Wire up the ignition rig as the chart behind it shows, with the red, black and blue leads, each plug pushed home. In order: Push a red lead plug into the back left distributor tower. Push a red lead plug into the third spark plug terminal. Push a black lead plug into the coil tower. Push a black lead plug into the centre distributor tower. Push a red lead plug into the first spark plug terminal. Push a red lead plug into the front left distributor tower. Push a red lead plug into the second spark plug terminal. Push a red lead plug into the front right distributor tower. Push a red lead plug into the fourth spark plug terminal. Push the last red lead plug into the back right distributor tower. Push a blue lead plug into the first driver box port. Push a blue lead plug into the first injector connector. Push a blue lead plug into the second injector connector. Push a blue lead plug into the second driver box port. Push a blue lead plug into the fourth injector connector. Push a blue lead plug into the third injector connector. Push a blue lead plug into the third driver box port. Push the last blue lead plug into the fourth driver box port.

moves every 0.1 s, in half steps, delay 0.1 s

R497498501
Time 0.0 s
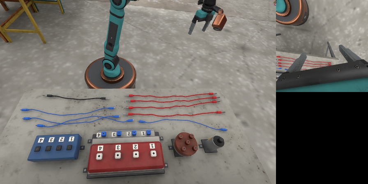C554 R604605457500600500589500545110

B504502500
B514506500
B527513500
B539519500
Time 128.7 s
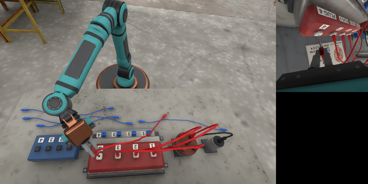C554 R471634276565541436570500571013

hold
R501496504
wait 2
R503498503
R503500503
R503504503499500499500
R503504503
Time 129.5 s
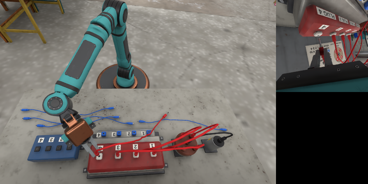C554 R472634277565541436570500571013

R501506504497500497500
R501508504
R501510504
R500512503
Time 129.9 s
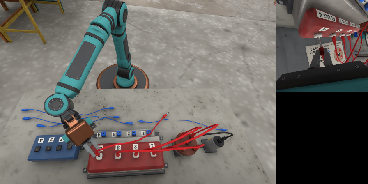C554 R472636277566539436570499571013

R500512503
R500512503
R503514503
R503514503
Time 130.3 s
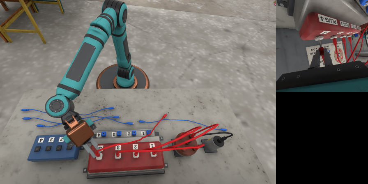C554 R472638277566539435570500571013

R501512504
R503514503
R503514503
R503514503
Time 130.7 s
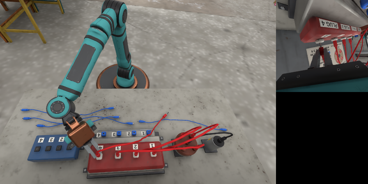C554 R472640277566539435570500571013

R503514503
R503516503
R503520503
R503520503
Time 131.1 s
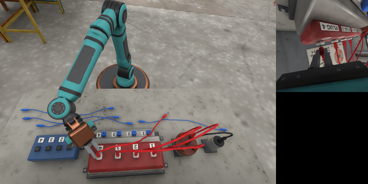C554 R472642277566538435570500571013

R503520503
R503520503
hold
R503512503
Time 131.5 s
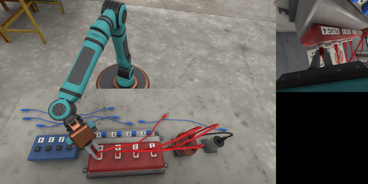C554 R472644277566538435570500571013

R501498501500500500500
hold
hold
hold
hold
hold
hold
R500500503
hold
hold
R500496503
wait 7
R500496503500500500515
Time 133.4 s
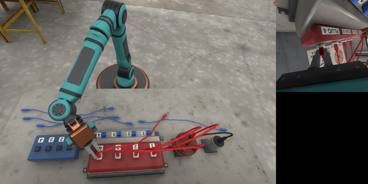C554 R472644276566537435570500571013

R500496503500500500511
hold
hold
R500496506
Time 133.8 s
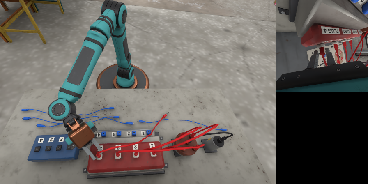C554 R471644277566537435570500571024

R491490514
R477484528500500503500
R464472549501500504500
R464464572508500509500
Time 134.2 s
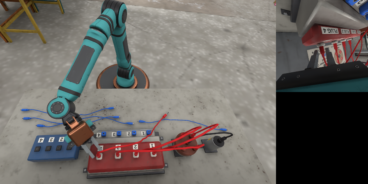C554 R469643279566538435570500571024

R491460588521500521500
R525462596536500537500
R553466597548500548500
R563470593553500554500
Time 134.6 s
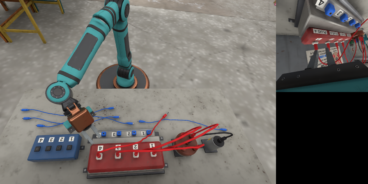C554 R469637292561553441570500572024

R565472590554500556500
R567474586556502557500
R570476583556510555500
R571478579555520553500
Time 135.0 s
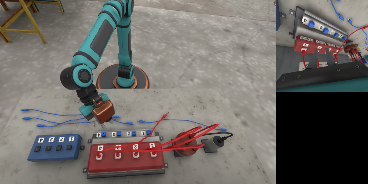C554 R480633306539584462570500571024

R571484571554534548500
R570488563554546542500
R570492557554554536500
R572494554554558531500
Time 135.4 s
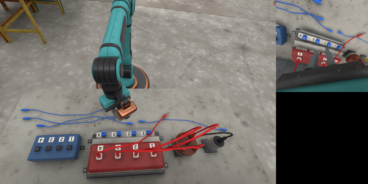C554 R491631317510598485582500557024

R574496551555558525500
R576496549557558521500
R578502548558558516500
R582508546558562510500
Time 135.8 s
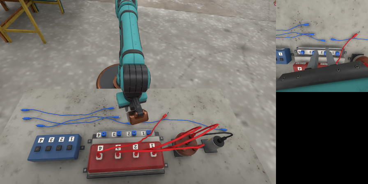C554 R502630325496599514596500527024

R590514544548566505500
R597520541538572500500
R606528538524576497500
R610536533512578495500
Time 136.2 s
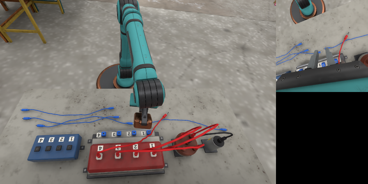C554 R516633332503592539599501490024

R609546528506580497500
R604554524501578498500
R592562520501574497500
R578564516500564496500
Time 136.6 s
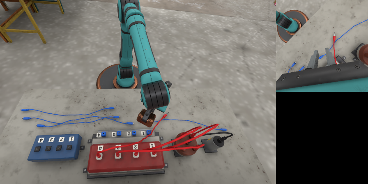C554 R533641336520591537586502449024

R559562514499548496500
R542556510499532496500
R525544507
R514528506
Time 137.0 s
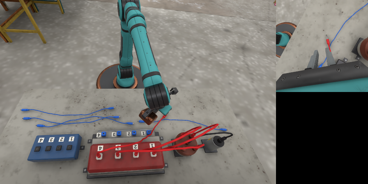C554 R542651338529591530570501429024

hold
R503504503
hold
hold
R510512501497500503500
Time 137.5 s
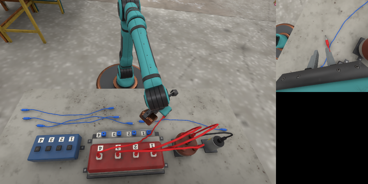C554 R543653338531591529569500427024

R521530501494500506500
R537554499490498510500
R544572500488496513500
R544580503486496514500
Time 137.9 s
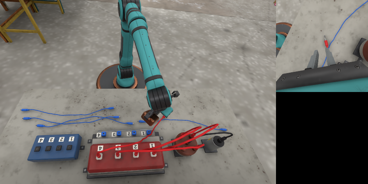C554 R546657338528592527569500427024

R537582505486496514500
R527572507489498511500
R517560506
R511542506496500501500
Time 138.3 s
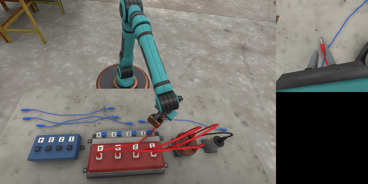C554 R552671338520596521571501429024

R506526506
R503512503
R500504503
hold
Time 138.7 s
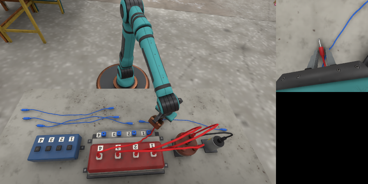C554 R554677339519596520571500429024

hold
R500500500500500500476
hold
hold
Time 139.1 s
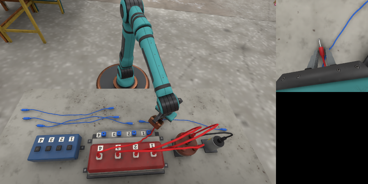C554 R554677339520596520571500429018

R500500503
hold
hold
R499482501
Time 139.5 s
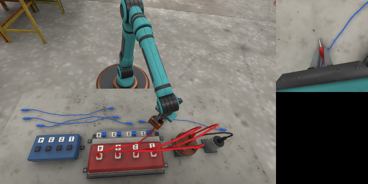C554 R554677338520596520571500429014

R499462501500498500500
R500432500500486500500
R501410499500472500500
R501402496500450500500
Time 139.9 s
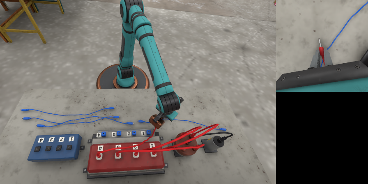C554 R554672338519596520572500430014

R500404492500432500500
R499410488501420502500
R499412484501414502500
R499414479500412500500
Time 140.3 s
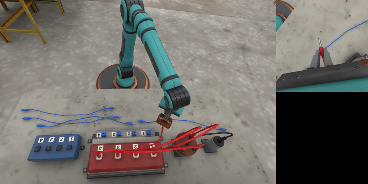C554 R554657337512596525590500457014

R498416475496412499500
R498420472485416499500
R500426470474420498500
R500432466462424492500
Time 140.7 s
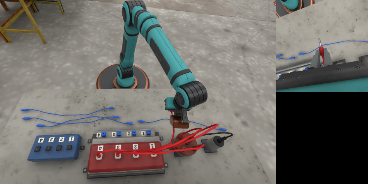C554 R554644333499597525600500505014

R500440462456428487500
R501446457452430479500
R502452451451430472500
R505458446452430467500
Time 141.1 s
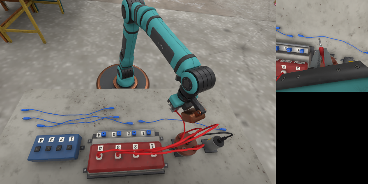C554 R554634327499600503589500545014

R505462439455432462500
R508466432456436455500
R510474423458444448500
R515482413456460440500
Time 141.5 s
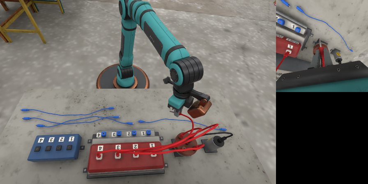C554 R555628317522596482565499576014

R518488403455478434500
R523496398455492429500
R527508400455500427500
R529524410460502430500
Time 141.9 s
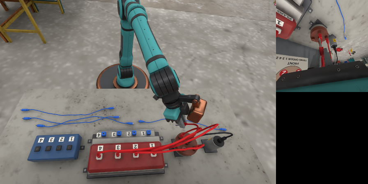C554 R559626303556577468550500587014

R532538422466504439500
R527548441475504456500
R521554460484504472500
R511546480
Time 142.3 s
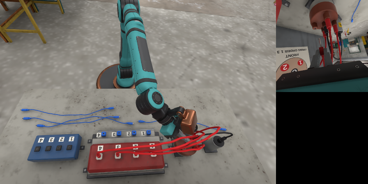C554 R564631290577546456550500587014

R505534493
R502518499
hold
R501502502
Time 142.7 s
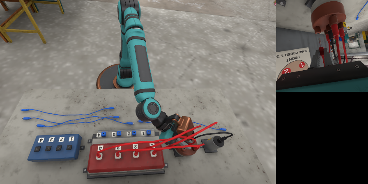C554 R565637287579540454551500586014

hold
hold
hold
hold
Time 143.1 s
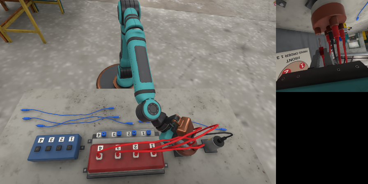C554 R565638287579540454551500586014

hold
R500502504
R499504505499500503500
R500508504
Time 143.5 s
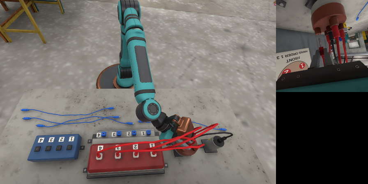C554 R565638287579540454551500586014

R500510504
R502512503501500502500
R501512502
R499510503
